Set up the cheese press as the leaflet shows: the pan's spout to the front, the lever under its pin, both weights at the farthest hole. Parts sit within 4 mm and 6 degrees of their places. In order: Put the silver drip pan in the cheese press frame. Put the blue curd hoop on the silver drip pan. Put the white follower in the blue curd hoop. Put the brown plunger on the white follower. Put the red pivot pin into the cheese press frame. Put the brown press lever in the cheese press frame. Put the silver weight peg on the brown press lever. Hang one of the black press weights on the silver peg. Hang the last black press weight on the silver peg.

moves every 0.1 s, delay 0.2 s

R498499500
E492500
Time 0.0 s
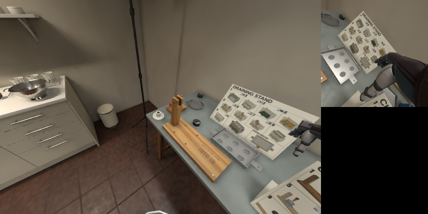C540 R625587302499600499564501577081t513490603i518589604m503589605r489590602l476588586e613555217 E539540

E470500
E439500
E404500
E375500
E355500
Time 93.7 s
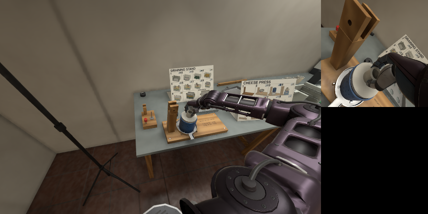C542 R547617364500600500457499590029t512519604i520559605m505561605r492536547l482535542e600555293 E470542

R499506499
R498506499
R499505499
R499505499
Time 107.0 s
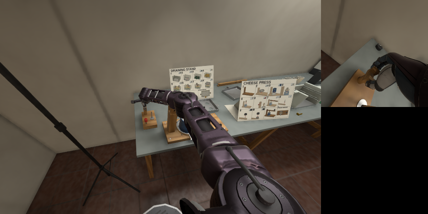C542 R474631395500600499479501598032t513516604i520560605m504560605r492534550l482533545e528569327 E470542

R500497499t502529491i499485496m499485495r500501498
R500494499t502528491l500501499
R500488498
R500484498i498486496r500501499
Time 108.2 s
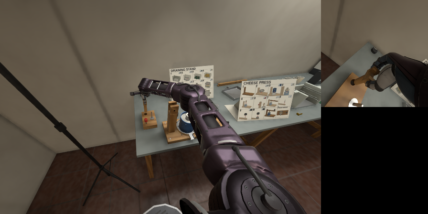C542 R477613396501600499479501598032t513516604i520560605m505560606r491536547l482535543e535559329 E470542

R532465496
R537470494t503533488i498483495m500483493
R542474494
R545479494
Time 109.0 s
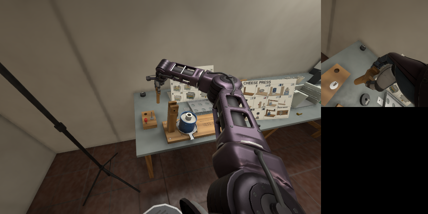C542 R506591393500600499479501598032t513516604i520560605m506560605r491536547l482535543e561550324 E470542

R545489486
R546491482
R546495479
R545497476
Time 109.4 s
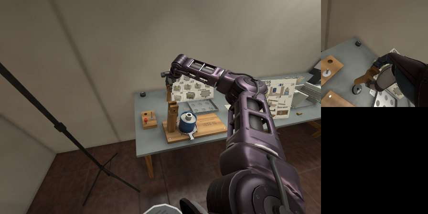C542 R521587390500600499479501598032t513516604i520560605m506560605r491536547l482535543e576550317 E470542

R541500474
R536501473
R528503471
R522504468
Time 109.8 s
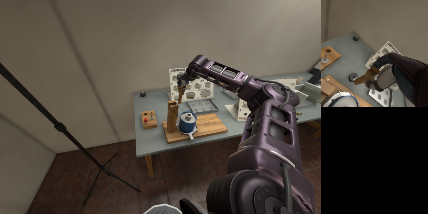C542 R538586381500600499479501598032t513516604i520560605m506560605r491536547l482535543e589552306 E470542

R516504468t504533488
R512503472
R507503479
R504502487
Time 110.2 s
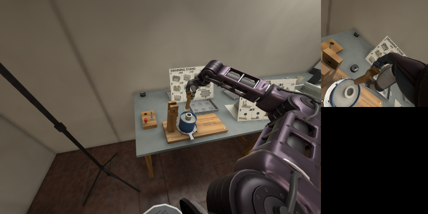C542 R546588370500600499479501598032t513516604i520560605m506560605r491536547l482535543e598554296 E470542

R501501494
hold
hold
hold
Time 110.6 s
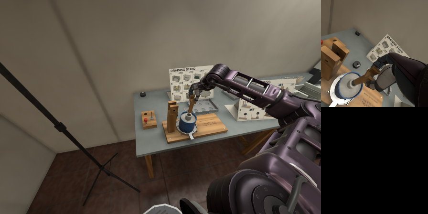C542 R548589365500600499479501598032t513516604i520560605m506560605r491536547l482535543e600554294 E470542

hold
hold
R498500500
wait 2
R499500499
hold
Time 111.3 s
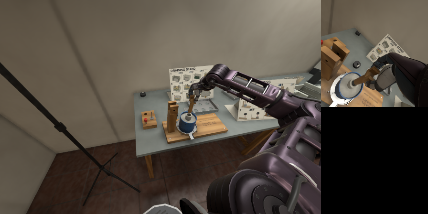C542 R548589365500600499479502598032t513516604i520560605m506560605r491536547l482535543e599554294 E470542

hold
R499501499
R499502499
R500505500
R500506500
R500506500
R500506500501501500500
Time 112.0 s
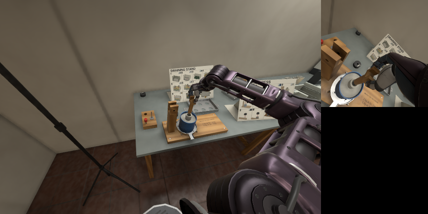C542 R548590366500600498479502598032t513516604i520560605m506560605r491536547l482535543e600554294 E470542

R499506500
R499507500
R499506500
R499506500
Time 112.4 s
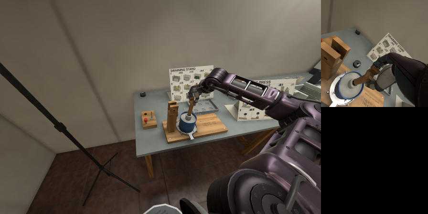C542 R548593366500600499480501598032t513516604i520560605m506560605r491536547l482535543e600554293 E470542

R499506499
R499506499
R499506499
R499506500
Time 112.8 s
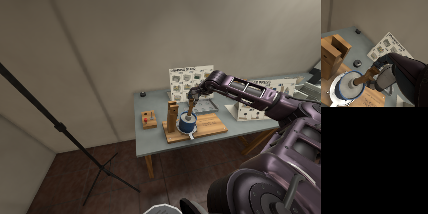C542 R548595366500600499480501598032t513516604i520560605m506560605r491536547l482535543e600555293 E470542

R498506500
R499506499t505533488m498483493
R499506499
R500506499
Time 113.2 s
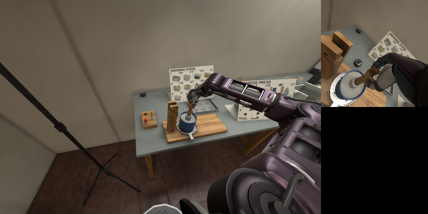C542 R548598366500600499480501598032t514516604i520560605m506560605r491536547l482535543e600555294 E470542

R499506500
R499507499t502534487
R499507499
R499506499
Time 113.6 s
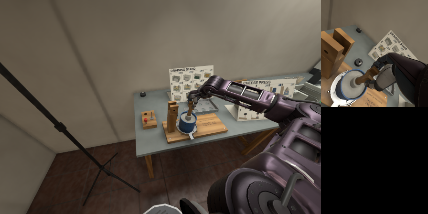C542 R548601366500600499480501598032t516516604i520560605m505559605r491536547l482535543e600555293 E470542

R500505500
R499499499t501534487i498482494m500483493
R500499500
hold
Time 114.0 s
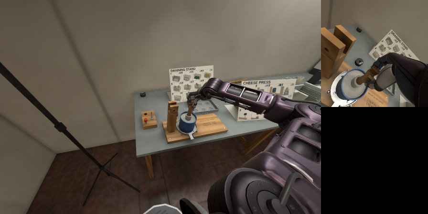C542 R548602366500600500480500598032t516516604i520560605m505559605r491536547l482535543e600555294 E470542

R499500500
Rt500535487i499482495
hold
hold
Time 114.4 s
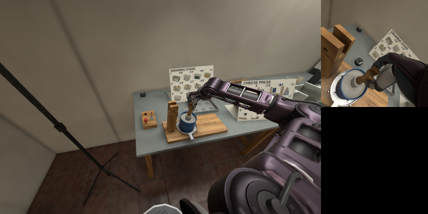C542 R548602366500600499480501598032t515516604i519560605m506559605r491536547l482535543e600555293 E470542

R500501500
R500502500t503534488i497483495
R500503499
hold
